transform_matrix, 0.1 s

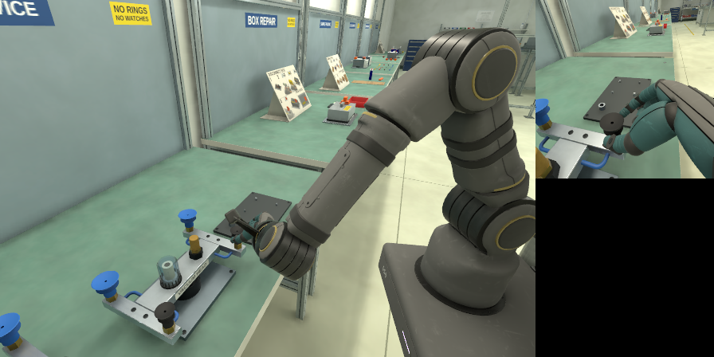R 489 -25 921, 72 -29 -64, -36 -93 2, 19, tips 13 17 105, 13 62 106, 5 36 62. Base. Camera 374 424 1301, 12 -87 -48, -99 -13 0
matrix: 0.600 -0.358 0.715 0.489 -0.215 -0.933 -0.287 -0.025 0.770 0.018 -0.637 0.921; gripper: 0.019; thumb: 0.013 0.017 0.105; index: 0.013 0.062 0.106; middle: 0.005 0.036 0.062
base: 0.000 0.000 0.000

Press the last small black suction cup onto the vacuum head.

matrix: 0.600 -0.358 0.715 0.465 -0.215 -0.933 -0.287 -0.017 0.770 0.019 -0.637 0.943; gripper: 0.026; thumb: 0.012 0.012 0.105; index: 0.013 0.066 0.106
